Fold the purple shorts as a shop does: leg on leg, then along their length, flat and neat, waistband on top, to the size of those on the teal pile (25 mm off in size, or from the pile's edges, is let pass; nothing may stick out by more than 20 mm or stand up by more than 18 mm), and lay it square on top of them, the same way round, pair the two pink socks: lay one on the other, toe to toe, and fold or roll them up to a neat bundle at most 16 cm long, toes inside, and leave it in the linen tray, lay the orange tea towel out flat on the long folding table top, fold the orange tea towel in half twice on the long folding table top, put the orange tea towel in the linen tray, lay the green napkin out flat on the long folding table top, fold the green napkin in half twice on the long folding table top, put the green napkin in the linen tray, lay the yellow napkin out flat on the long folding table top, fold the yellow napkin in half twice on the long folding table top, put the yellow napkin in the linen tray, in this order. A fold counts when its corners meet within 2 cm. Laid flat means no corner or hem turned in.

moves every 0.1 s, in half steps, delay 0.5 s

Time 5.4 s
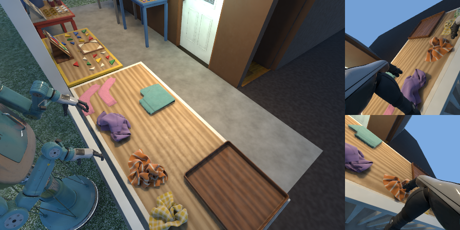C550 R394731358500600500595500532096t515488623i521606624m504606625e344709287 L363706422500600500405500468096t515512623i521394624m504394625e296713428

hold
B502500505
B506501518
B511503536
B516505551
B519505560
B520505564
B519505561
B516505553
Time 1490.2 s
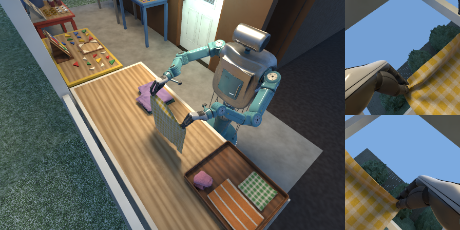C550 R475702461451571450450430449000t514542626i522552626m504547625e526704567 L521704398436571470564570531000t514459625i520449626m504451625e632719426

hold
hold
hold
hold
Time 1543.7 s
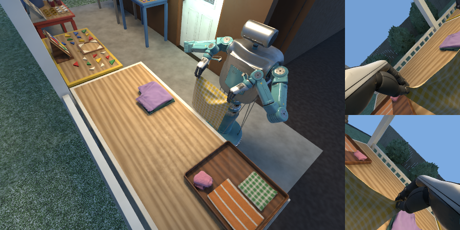C550 R554711520482597482432474431000t514539625i523549625m504548625e542698602 L600711459477597488585526546000t514460625i521451625m504451626e671709427

R455510463497500500500 L455510466
R455512466 L455514466
R457518467499500502500 L455518466
R457522467 L455518466
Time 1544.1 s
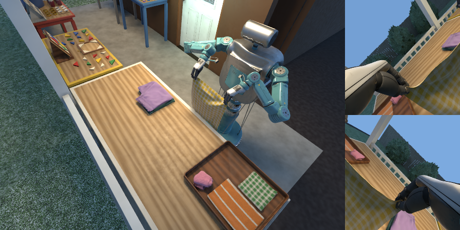C550 R546711515482597482432475431000t514539625i523549625m504548625e542699602 L592712453478597488585525546000t514460625i521451625m504451626e671708426

R458526469499500502500 L458522469498500503500
R459526471 L460526470
R460528473498500503500 L462530471
R460534473 L462534471500500503500
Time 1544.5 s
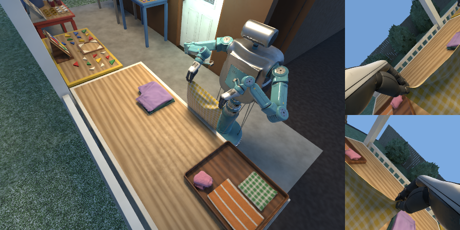C550 R537714508482597481432474431000t514539625i523549625m504548625e542700599 L583715446478597488585526546000t514460625i521451625m504451626e669709428

R462536474 L463536472
R465534473496500502500 L465536473498500503500
R465536473 L465536473
R464538475498500503500e502510487 L465536473498500503500
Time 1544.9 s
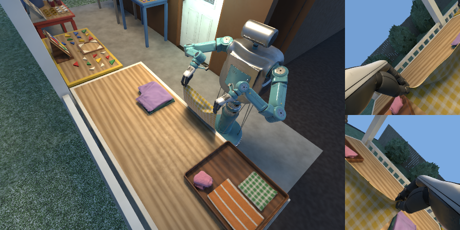C550 R528719501481596481433473431000t514539625i523549625m504548625e543703596 L574720439477596487585527546000t514460625i521451625m504451626e667711429

R465538473498500503500 L466538475499500504500
R468536473 L468540476
R466538475496500502500 L468540476498500503500
R466540475 L468536476496500505500
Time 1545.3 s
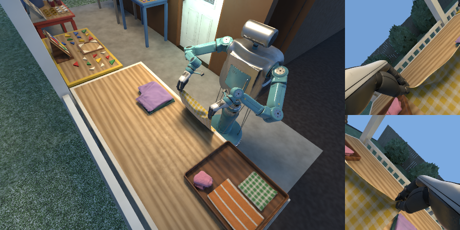C550 R520727496480596480433471432000t514539625i523549625m504548625e544707593 L566727433475596486584528546000t514460625i521451625m504451626e665714431

R464538475496500505500 L466534475
R463532472496500505500 L467534470498500506500
R462530471496500505500 L463530469498500506500
R460528470495500504500 L461526468495500506500
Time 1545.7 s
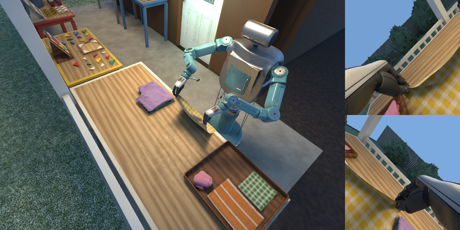C550 R513735490479595478433469432000t514539625i523549625m504548625e544709589 L559736428473595486584530546000t514460625i521451625m504451626e662717433

R460526470494500505500 L458524469495500506500
R462522471492500507500 L462524471496500509500
R468516476494500508500 L467518478496500509500
R478510483495500506500 L475510484
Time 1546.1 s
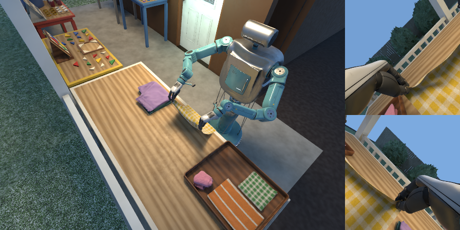C550 R505742484476594476434466433000t514539625i523549625m504548625e546712584 L552743422470594484583534545000t514460625i521451625m504451626e658719436

R490504490 L486504492498500503500
hold
hold
R500498500
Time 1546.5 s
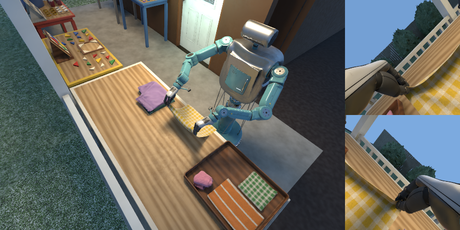C550 R497747478473592472436461434000t514539625i523549625m504548625e548714577 L544747416465592482581539544000t514460625i521451625m504451626e653720440

hold
hold
hold
hold
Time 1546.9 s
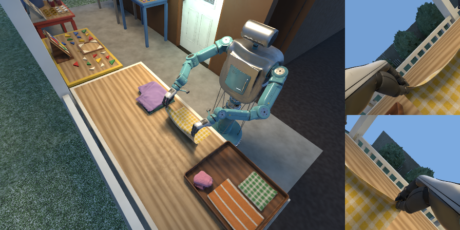C550 R496748477471591471436459434000t514539625i523549625m504548625e548714576 L542748415464591481580541543000t514461625i521451625m504451626e651720440

hold
R499502502 L500502500
R498510509499500502500 L501508506
R500520517 L502518514500500503500
R505528524496502502500 L505526524499500504500
R510530527495502504500e503522535 L511530526498500503500
R520530527495500504500 L522528527496500505500
R528528526495500504500 L531524526497500508500
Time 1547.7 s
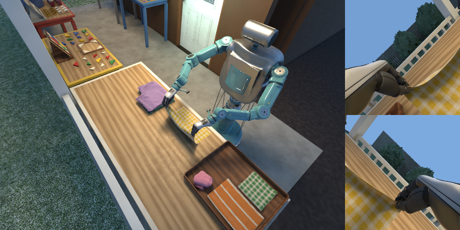C550 R495748477471591471436459435000t514539625i523549625m504548625e548715577 L542748415464591480580541543000t514461625i521451625m504451626e651720441

R538526526494500505500 L537524528497500508500e544532501
R540522527495500506500 L538522529497500508500
R538520529496500505500 L538522529496500505500
R538520529498500503500 L537518528498500503500
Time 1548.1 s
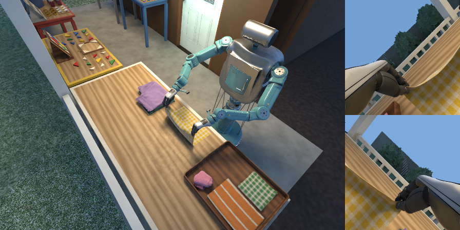C550 R496753482469590469437456436000t514539625i523549625m504548625e549719583 L543753420462590480579543543000t514461625i521451625m504451626e655726442

R536518529498500503500 L535516527498500503500
R537518528495500504500 L535516527498500506500
R537518528495500504500 L535518527498500506500
R535520527498500503500 L535522527498500503500
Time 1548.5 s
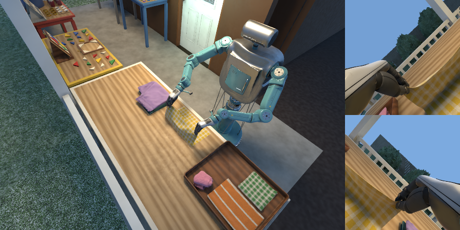C550 R504758487466587465439451438000t514539625i523549625m504548625e553726592 L551758426457587477577549542000t515461625i521451625m504451626e664733443

R532526524498500503500e516516529 L534526525498500503500e534518511
R530530523496500505500 L530530523496500505500
R529534522496500505500 L528534523496500505500
R528534523496500502500 L529536524499500504500
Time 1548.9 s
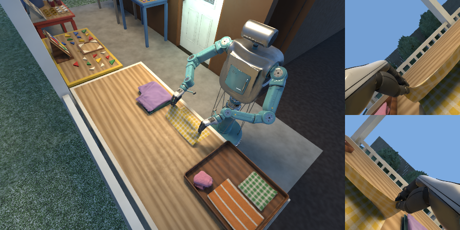C550 R512762493464585463440448439000t514539625i523549625m504548625e557732599 L558761431454585476575552541000t515461625i521451625m504451626e673738445

R528534523496500502500 L528534523499500504500
R529534522496500505500 L529534522496500505500
R530536520496500505500 L529536522496500505500
R528538519496500505500 L526536522498500506500
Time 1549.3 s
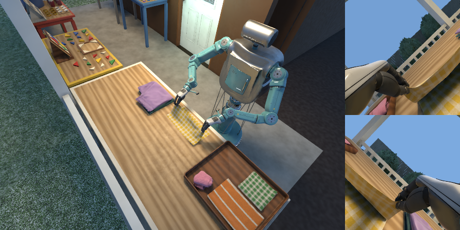C550 R519767498461583461441445441000t514539625i523549625m504548625e561736605 L565767436451583474574555539000t515461625i521451625m504451626e680743448

R528536519495500504500 L526536522498500506500e528518526
R527534520 L527536520498500503500
R521526516499500502500 L522530514
R514518511 L514520511
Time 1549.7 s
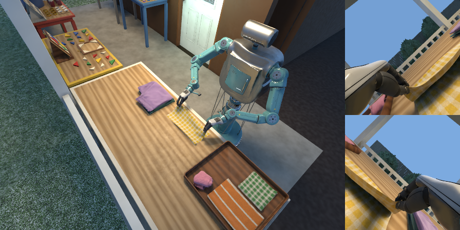C550 R524774503459581459443442442000t514539625i523549625m504548625e567741610 L571774441449581473572558539000t515461625i521451625m504452626e687747454

R506512505
Re499498502
L501500498
R499498502
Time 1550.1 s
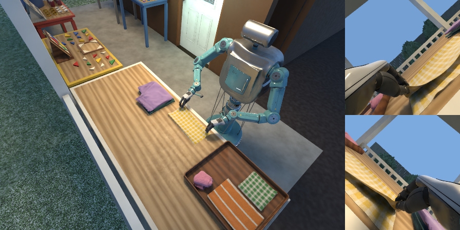C550 R530781507457579456444439444000t514539625i523549625m504548625e573745613 L577781445446579471570561538000t515461625i521451625m504452626e692751458

hold
hold
hold
R503504502 L500504500
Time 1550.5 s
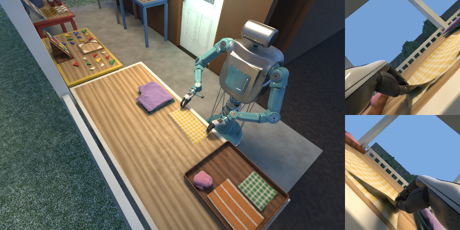C550 R531783508457579456444439444000t514539625i523549625m504548625e574745614 L578783446446579471570561538000t515461625i521451625m504452626e693751459

R507508508 L502506501499500502500
R510510510 L503508502
R510508510 L502508501
R508508509 L502510501
R506508509 L502508501
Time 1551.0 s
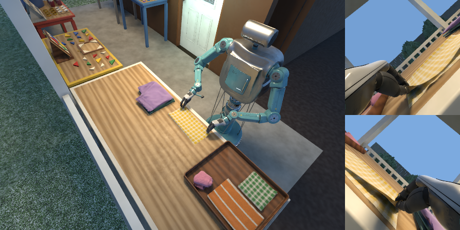C550 R531783508457579457444439444000t514539625i523549625m504548625e574745614 L578783446446579471570561538000t515461625i521451625m504452626e693751459

R504506505 L502504501
hold
R500500500
hold
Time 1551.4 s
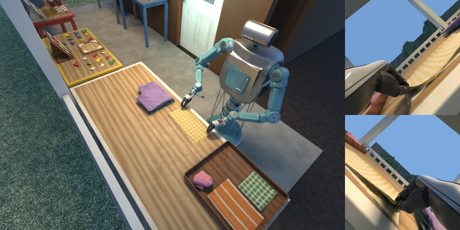C550 R533785510457579456444439444000t514539625i523549625m504548625e576745616 L578785446446579471569561537000t514461625i521451625m504452626e693752461

hold
R500498500 L500498500
R499494502t502513496i497494498m500499499 L500496500t502486495i500507497m500503498
R499492502t502501498i498505500m500508500 L501494498t501499498i500495500m500493499
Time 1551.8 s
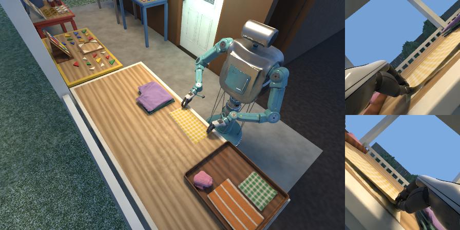C550 R534786511457579457444439444000t514539625i523549625m504548625e576746616 L579786446446579471569561537000t515461625i521451625m504452626e693752461

R499494502t501491499i500516501m500514500 L501494498t501509499i500485502m500488499
R500496503t502489500i499510499m500515501 L501494498t500512499i499485500m500486499
R500496503t501489501i500513499 L501494498t500511500i500487499m500489500
Rt500495500i499507499 Lt500505500i500495499
Ri500504500m500501500
hold
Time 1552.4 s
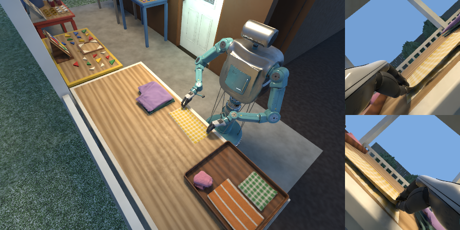C550 R534785511457579457444439444002t514538624i521554627m504555625e576745617 L579785446446579471569561537001t515462624i521446626m504446625e694752461

hold
hold
R501500506 L508500499
R502500514 L518500499
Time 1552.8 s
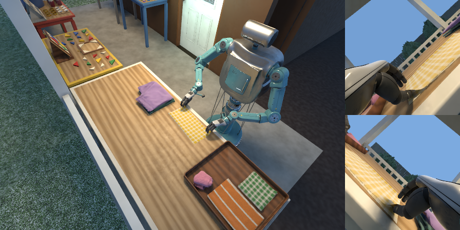C550 R534784512457579457444439444023t515528624i521566625m504565626e576745617 L579784446446579471569561537022t515472624i521434625m504435625e694751460

R506498525 L528500499
R512498531 L533500500
R513496535e502486534 L536498502
R516496532 L535496504
R514496525 L526494505e526490495
R511496518 L519494504
